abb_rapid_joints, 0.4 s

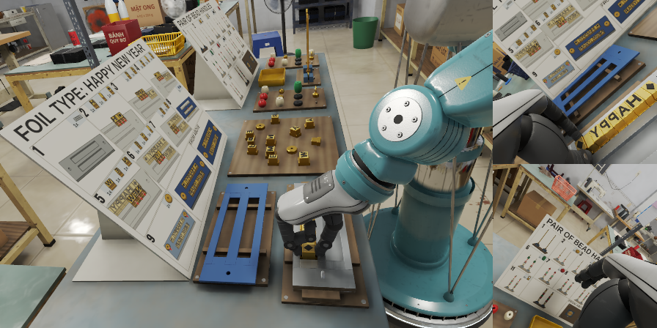R joints 41 8 -35 118 8 -114 38, 464 -89 320, 0 0 -100, 100 0 0, 96, tips 15 -12 123, 21 106 124, 4 106 125. L joints -48 62 5 95 12 -15 63, 242 538 28, 0 -1 -100, -96 -28 0, 6, tips 15 -32 124, 16 -61 126, 7 -44 64. Torso joints 426. Base. Camera 170 822 379, 38 -73 -56, -92 -38 -13
T_ROB_R: MoveAbsJ [41.5,7.9,-34.9,117.7,8.1,-114.3,38.3], vmax, fine, tool0;
T_ROB_R: g_MoveTo 96.0;
T_ROB_R: Set_thumb [15.0,-11.9,123.1];
T_ROB_R: Set_index [21.2,105.6,124.3];
T_ROB_R: Set_middle [4.0,106.2,125.3];
T_ROB_L: MoveAbsJ [-48.3,61.8,5.1,94.7,11.9,-14.6,62.7], vmax, fine, tool0;
T_ROB_L: g_MoveTo 5.9;
T_ROB_L: Set_thumb [15.3,-31.6,124.4];
T_ROB_L: Set_index [15.6,-60.7,125.8];
T_ROB_L: Set_middle [6.6,-44.3,64.1];
Set_torso [426.0];
Set_base [0.0,0.0,0.0];

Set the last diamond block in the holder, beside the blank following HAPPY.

T_ROB_L: g_MoveTo 9.7;
T_ROB_L: Set_thumb [15.2,-28.5,124.1];
T_ROB_L: Set_index [14.9,-63.1,125.4];
T_ROB_L: Set_middle [6.5,-44.3,64.0];
Set_base [-0.2,-0.1,0.0];
